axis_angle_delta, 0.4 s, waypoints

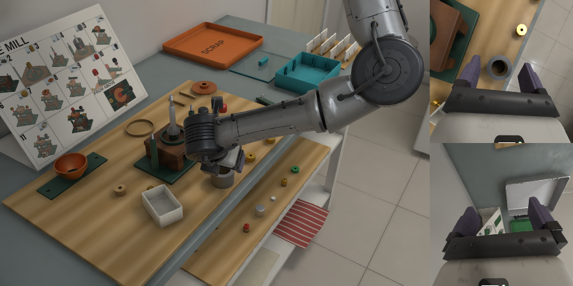R 583 -214 1225, 0 0 -100, 0 100 0, 94. L 204 152 929, -61 -13 -78, -21 98 0, 73. Base. Camera 829 525 1526, -68 -42 -60, -53 85 0

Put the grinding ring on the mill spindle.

right position: 0.0 0.0 0.0
left position: 0.1 -0.1 -3.8; rotation: 0.01 -0.86 -0.51 0.3
base: 0.0 0.0 0.0
